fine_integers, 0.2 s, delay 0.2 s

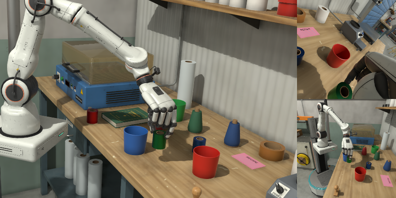R 631 56 127, 0 0 -100, 89 -46 0, 28, tips 21 32 176, 21 100 178, 9 63 90, -14 59 80, -31 59 73. Camera 899 -1310 715, -22 92 -31, 96 26 8
63095,5577,12692,-26857,-16273,34,2788,2072,3215,17630,2134,9982,17779,901,6284,8993,-1418,5877,8041,-3092,5887,7304

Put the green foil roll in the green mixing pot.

62552,14505,16391,-26294,-17220,36,1341,2305,5683,17033,2440,7600,17193,902,6418,8873,-1412,6030,7910,-3068,5948,7253
